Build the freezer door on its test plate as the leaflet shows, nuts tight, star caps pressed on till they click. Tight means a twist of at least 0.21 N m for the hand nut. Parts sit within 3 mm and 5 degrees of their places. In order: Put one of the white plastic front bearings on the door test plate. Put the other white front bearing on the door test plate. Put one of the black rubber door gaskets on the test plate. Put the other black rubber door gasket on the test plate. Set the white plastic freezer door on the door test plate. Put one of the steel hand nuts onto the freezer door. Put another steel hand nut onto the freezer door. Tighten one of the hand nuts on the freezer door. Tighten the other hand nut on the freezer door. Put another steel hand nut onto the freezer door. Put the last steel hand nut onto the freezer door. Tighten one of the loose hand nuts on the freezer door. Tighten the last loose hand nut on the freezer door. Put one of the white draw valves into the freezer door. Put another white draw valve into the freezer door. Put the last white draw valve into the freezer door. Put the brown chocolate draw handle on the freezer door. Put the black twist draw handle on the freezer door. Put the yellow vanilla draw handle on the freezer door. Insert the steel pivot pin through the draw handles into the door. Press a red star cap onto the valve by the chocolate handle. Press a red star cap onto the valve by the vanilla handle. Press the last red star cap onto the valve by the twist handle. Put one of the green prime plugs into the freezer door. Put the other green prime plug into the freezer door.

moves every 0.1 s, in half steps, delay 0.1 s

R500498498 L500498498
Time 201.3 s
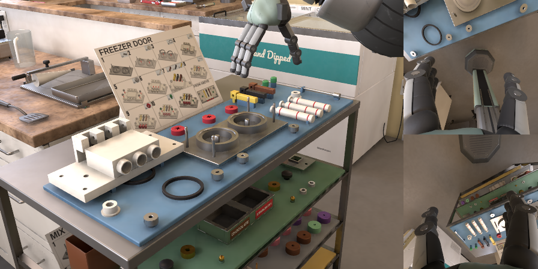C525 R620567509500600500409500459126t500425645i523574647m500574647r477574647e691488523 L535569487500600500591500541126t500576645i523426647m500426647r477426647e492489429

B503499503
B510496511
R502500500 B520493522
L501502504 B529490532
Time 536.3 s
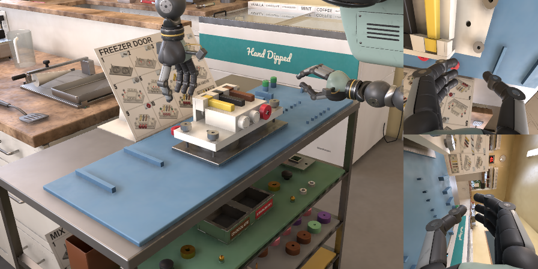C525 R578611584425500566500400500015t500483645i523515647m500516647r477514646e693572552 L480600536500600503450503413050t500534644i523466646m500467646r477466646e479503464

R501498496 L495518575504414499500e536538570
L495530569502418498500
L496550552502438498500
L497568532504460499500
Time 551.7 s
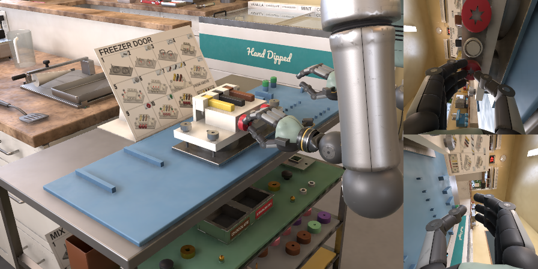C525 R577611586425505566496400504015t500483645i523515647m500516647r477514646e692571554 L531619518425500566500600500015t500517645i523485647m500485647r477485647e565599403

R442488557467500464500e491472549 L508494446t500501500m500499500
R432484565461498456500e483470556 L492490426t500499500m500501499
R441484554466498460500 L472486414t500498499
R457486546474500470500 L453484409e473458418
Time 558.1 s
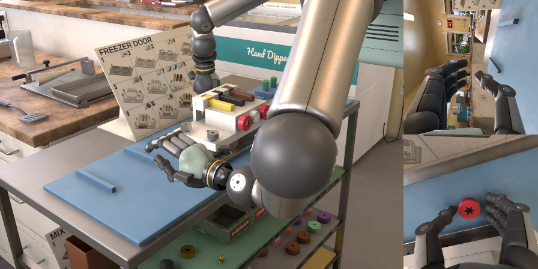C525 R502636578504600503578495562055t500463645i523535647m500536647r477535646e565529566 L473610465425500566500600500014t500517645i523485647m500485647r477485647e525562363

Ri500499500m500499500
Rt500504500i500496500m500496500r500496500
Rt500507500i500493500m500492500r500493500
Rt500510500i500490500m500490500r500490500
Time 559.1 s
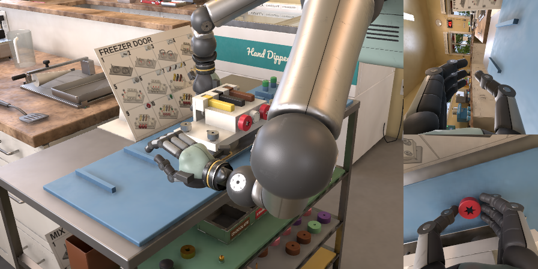C525 R502636578504600503578495562041t500468645i523525646m500527647r477526647e565529567 L473611465425500566500600500014t500517645i523485647m500485647r477485647e525562363

Ri500497500m500494499r500497499
Rm500492499r500497500
Ri500498500m500491498
Rt500508499i500498500r500498500
R504484501
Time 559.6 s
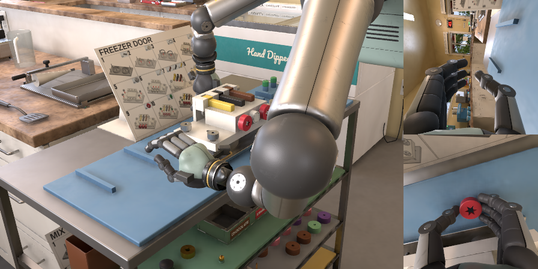C525 R502636578504600503578495562039t500471645i523521646m500527647r477522646e565529566 L473611465425500566500600500014t500517645i523485647m500485647r477485647e525562363

R504460499
R504426501
R504396501
R503378503502502500500t500508498i500499500m500489498r500499500
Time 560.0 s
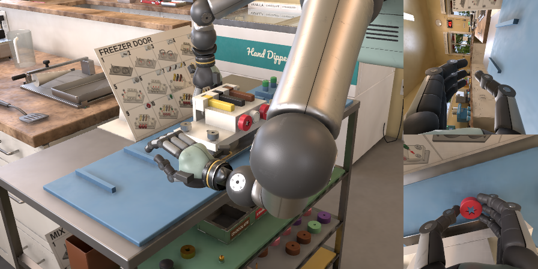C525 R502625579504600503578495562039t500472645i523520646m500528647r477522646e567518571 L473611465425500566500600500014t500517645i523485647m500485647r477485647e525562363

R505376503502508502500
R516400504502532509500
R532432503507560516500e556454552
R544464506507578522500t500507499m500490498e567472558
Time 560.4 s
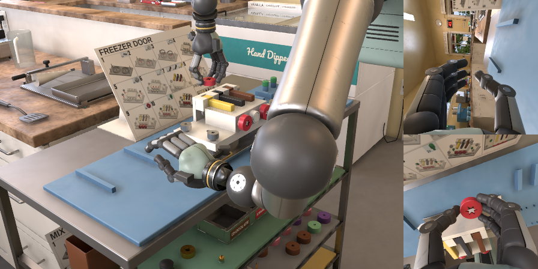C525 R504601579500600506588498548039t500472645i523519646m500528647r477521646e576504580 L473611465425500566500600500014t500517645i523485647m500485647r477485647e525562363

R545486508506584526500t500506499i500501500m500491498e564494553
R545498510504584526500r500501500e557512546
R541498507502584527500t500505499
R541498507499584531500
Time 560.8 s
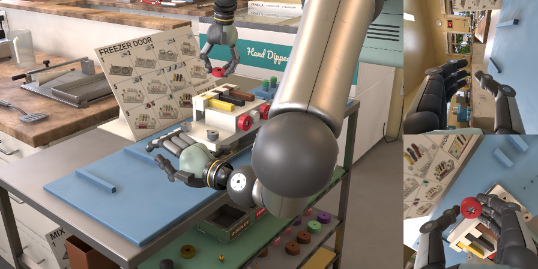C525 R513598581487598515598515487039t500472645i523520646m500528647r477521646e591505591 L473610465425500566500600500014t500517645i523485647m500485647r477485647e525562363

R543498510497582532500
R545500510494582536500m500490498
R545500508492580537500
R546500506489580539500
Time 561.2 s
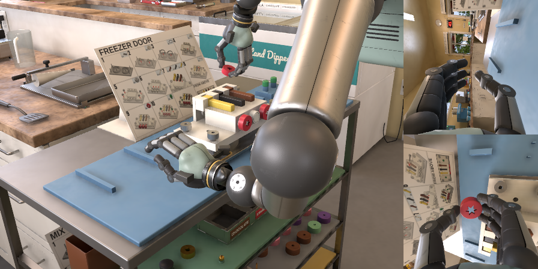C525 R522598583474593525565536433039t500472645i523520646m500528647r477522646e604510598 L473611465425500566500600500014t500517645i523485647m500485647r477485647e525562363

R543498508487578540500e555518519
R541498509484576544500e551516518
R541498509482574545500
R541498507479572547500
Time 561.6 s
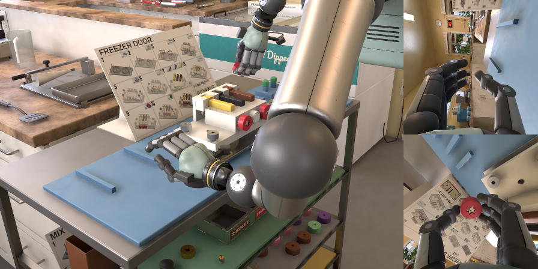C525 R530598585463586534503538408039t500472645i523520646m500528647r477522646e616514602 L473610465425500566500600500014t500517645i523485647m500485647r477485647e524562363

R543500510477570548500
R543498510474568550500
R543498508474568553500
R543498508471566555500e571530504
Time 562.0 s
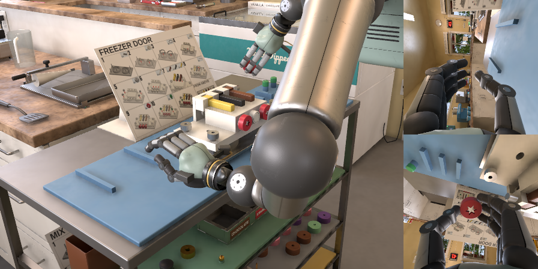C525 R539597588452577542445511417039t500472645i523520646m500528647r477522646e629521604 L473610465425500566500600500014t500517645i523485647m500485647r477485647e524562363

R543498508469562556500e586528499
R538500506472550549500e587526495
R528500502477536538500e582528492
R520500501480528532500e581530486
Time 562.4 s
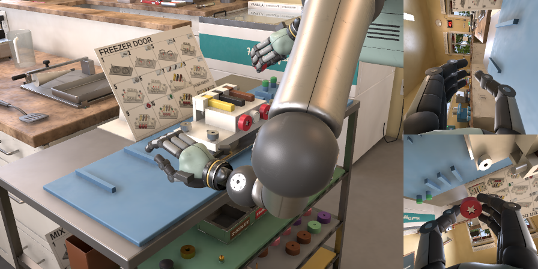C525 R547598590444567549419470449039t500472645i523520646m500528647r477522646e647527603 L473611465425500566500600500014t500517645i523485647m500485647r477485647e525562363

R520498501483526531500e578520481
R520496502484524527500
R518496502484520527500
R516496502486518527500
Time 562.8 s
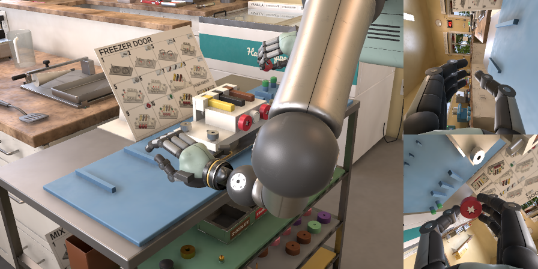C525 R551598590440561552421447471039t500472645i523520646m500528647r477522646e661530600 L473610465425500566500600500014t500517645i523485647m500485647r477485647e525562363

R518496504484520527500
R518496504483520529500
R520498502479524536500
R526500504476528542500e503550486
